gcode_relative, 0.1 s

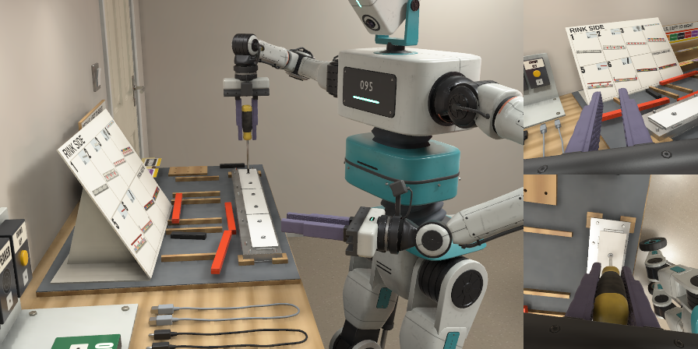R 264 -412 152, 0 0 -100, -92 39 0, 29. L 465 213 130, 69 -72 0, -72 -69 0, 24. Base. Camera 972 1128 531, -42 -86 -28, -90 44 -1

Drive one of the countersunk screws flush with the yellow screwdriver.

T1 G91 G1 X0.5 Y-0.2 Z0.0 A0.0 B0.1 C11.2 S18.7
